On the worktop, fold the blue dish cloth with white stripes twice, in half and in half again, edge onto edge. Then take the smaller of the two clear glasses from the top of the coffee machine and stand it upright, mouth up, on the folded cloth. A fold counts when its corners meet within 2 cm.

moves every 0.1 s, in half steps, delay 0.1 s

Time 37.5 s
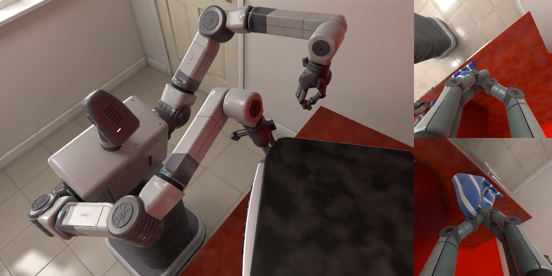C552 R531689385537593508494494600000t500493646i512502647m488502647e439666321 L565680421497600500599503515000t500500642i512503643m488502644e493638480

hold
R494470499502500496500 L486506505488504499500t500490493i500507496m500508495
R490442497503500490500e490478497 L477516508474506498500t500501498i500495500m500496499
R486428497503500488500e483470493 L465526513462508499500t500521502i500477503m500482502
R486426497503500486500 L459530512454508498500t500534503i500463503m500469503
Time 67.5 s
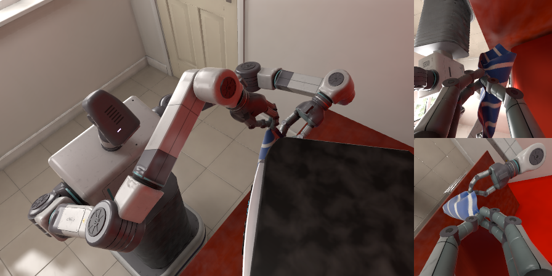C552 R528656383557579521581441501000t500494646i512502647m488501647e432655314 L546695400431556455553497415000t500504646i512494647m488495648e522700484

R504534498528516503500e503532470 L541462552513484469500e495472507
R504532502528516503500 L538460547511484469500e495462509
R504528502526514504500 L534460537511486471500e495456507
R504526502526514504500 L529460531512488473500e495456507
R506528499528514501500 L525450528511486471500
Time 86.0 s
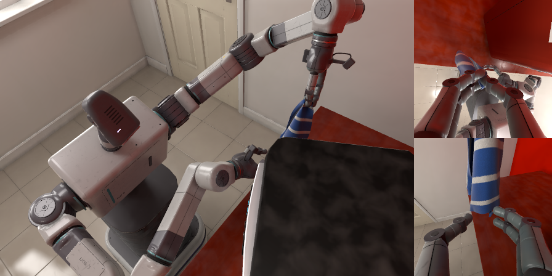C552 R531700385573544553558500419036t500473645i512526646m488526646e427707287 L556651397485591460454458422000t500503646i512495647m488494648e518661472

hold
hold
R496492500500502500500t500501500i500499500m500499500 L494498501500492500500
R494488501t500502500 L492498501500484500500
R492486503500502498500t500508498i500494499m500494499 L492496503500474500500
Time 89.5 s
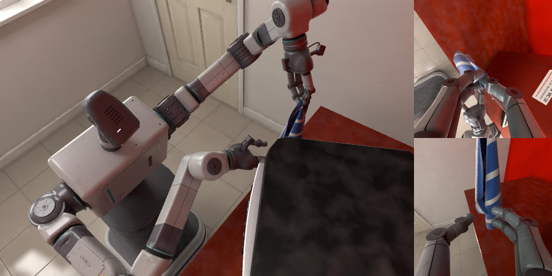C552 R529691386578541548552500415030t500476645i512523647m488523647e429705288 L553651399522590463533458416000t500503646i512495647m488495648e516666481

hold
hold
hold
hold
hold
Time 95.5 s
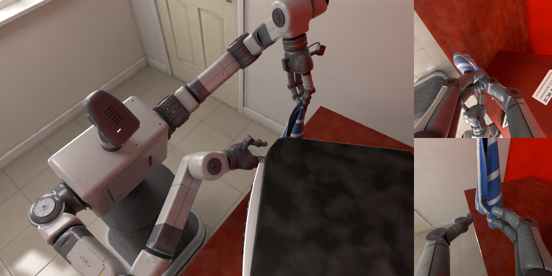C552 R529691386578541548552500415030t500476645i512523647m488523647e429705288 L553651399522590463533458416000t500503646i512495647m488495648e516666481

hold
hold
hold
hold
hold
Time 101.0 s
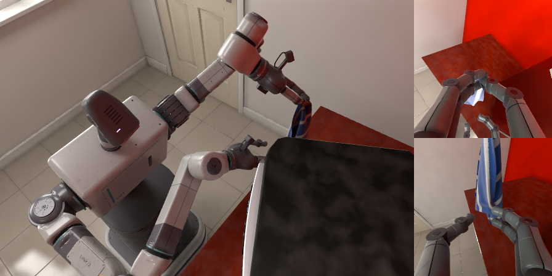C552 R529691386578541548552500415030t500476645i512523647m488523647e429704289 L551651397576563486508470405000t500503646i512496646m488495648e516666482

hold
hold
hold
hold
hold
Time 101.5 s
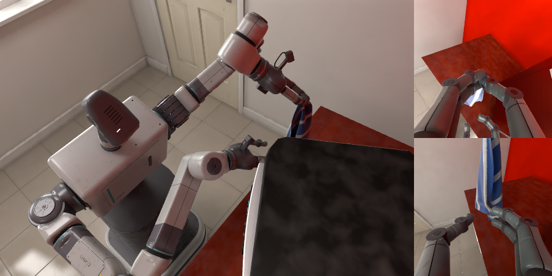C552 R529691386578541548552500415030t500476645i512523647m488523647e429704289 L551651397576563486508470405000t500503646i512496646m488495648e516666482

hold
hold
hold
hold
hold
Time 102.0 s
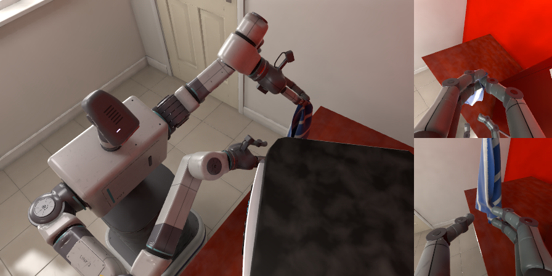C552 R529691386578541548552500415030t500476645i512523647m488523647e429704289 L551651397576563486508470405000t500503646i512496646m488495648e516666482

hold
hold
hold
hold
hold
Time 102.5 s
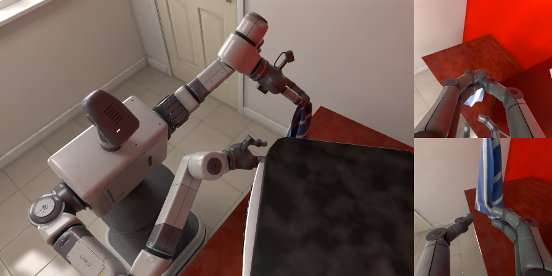C552 R529691386578541548552500415030t500476645i512523647m488523647e429704289 L551651397576563486508470405000t500503646i512496646m488495648e516666482

hold
hold
hold
hold
hold
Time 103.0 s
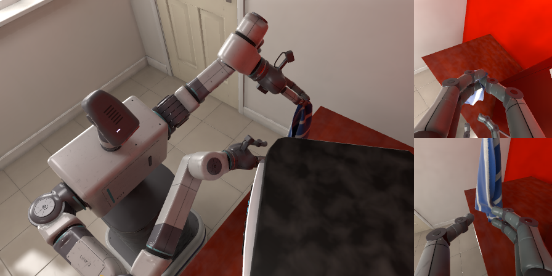C552 R529691386578541548552500415030t500476645i512523647m488523647e429704289 L551651397576563486508470405000t500503646i512496646m488495648e516666482

hold
hold
hold
hold
hold
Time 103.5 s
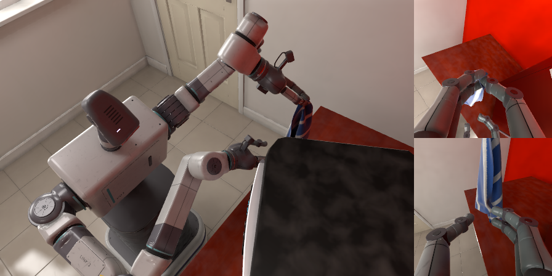C552 R529691386578541548552500415030t500476645i512523647m488523647e429704289 L551651397576563486508470405000t500503646i512496646m488495648e516666482

hold
hold
hold
hold
hold
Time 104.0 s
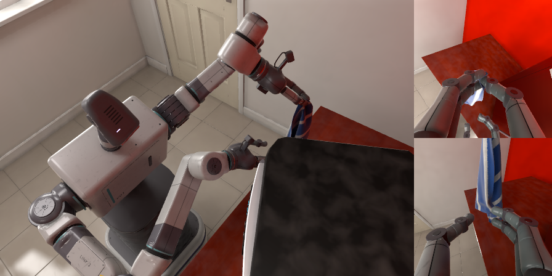C552 R529691386578541548552500415030t500476645i512523647m488523647e429704289 L551651397576563486508470405000t500503646i512496646m488495648e516666482

hold
hold
hold
hold
hold
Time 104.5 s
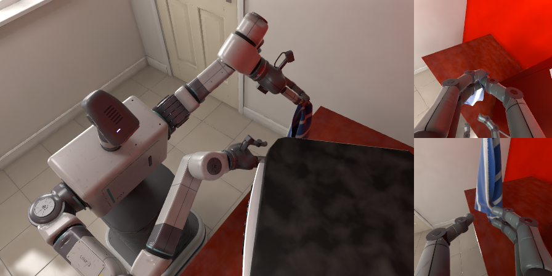C552 R529691386578541548552500415030t500476645i512523647m488523647e429704289 L551651397576563486508470405000t500503646i512496646m488495648e516666482

hold
hold
hold
hold
hold
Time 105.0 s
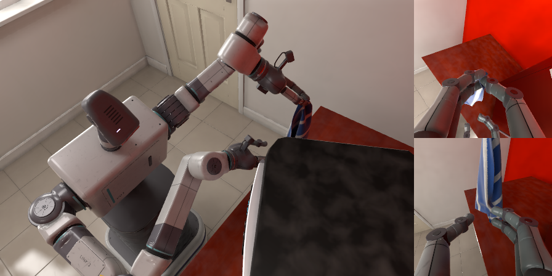C552 R529691386578541548552500415030t500476645i512523647m488523647e429704289 L551651397576563486508470405000t500503646i512496646m488494648e516666482

hold
hold
hold
hold
hold
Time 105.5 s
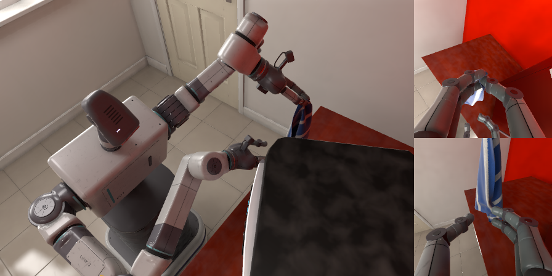C552 R529691386578541548552500415030t500476645i512523647m488523647e429704289 L551651397576563486508470405000t500503646i512496646m488494648e516666482

hold
hold
hold
hold
hold
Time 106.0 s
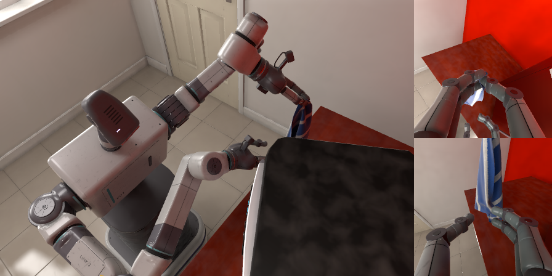C552 R529691386578541548552500415030t500476645i512523647m488523647e429704289 L551651397576563486508470405000t500503646i512496646m488494648e516666482

hold
hold
hold
hold
hold
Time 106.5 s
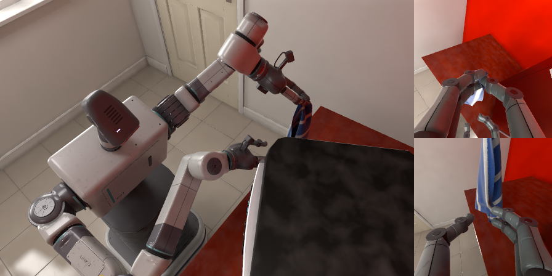C552 R529691386578541548552500415030t500476645i512523647m488523647e429704289 L551651397576563486508470405000t500503646i512496646m488494648e516666482

hold
hold
hold
hold
hold
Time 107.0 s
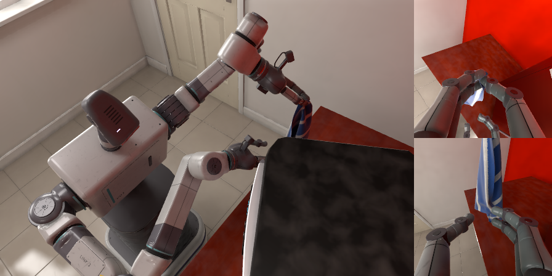C552 R529691386578541548552500415030t500476645i512523647m488523647e429704289 L551651397576563486508470405000t500503646i512496646m488494648e516666482

hold
hold
hold
hold
hold
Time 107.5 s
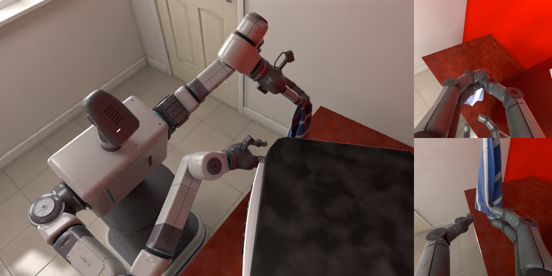C552 R529691386578541548552500415030t500476645i512523647m488523647e429704289 L551651397576563486508470405000t500503646i512496646m488494648e516666482

hold
hold
hold
hold
hold
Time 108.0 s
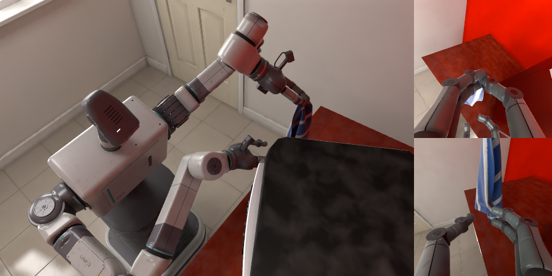C552 R529691386578541548552500415030t500476645i512523647m488523647e429704289 L551651397576563486508470405000t500503646i512496646m488494648e516666482

hold
hold
hold
hold
hold
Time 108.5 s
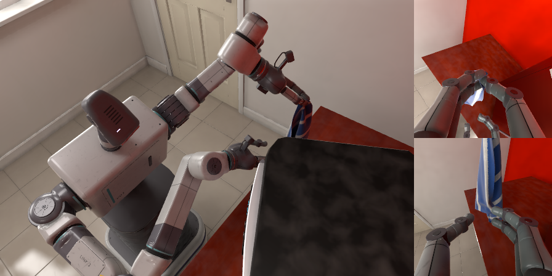C552 R529691386578541548552500415030t500476645i512523647m488523647e429704289 L551651397576563486508470405000t500503646i512496646m488495648e516666482

hold
hold
hold
hold
hold
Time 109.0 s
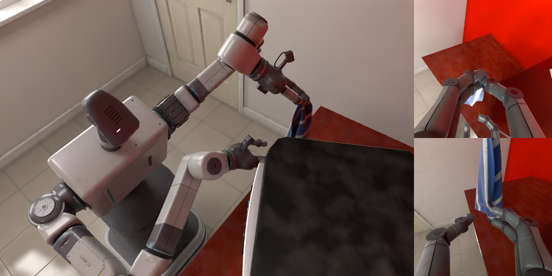C552 R529691386578541548552500415030t500476645i512523647m488523647e429704289 L551651397576563486508470405000t500503646i512496646m488495648e516666482

hold
hold
hold
hold
hold
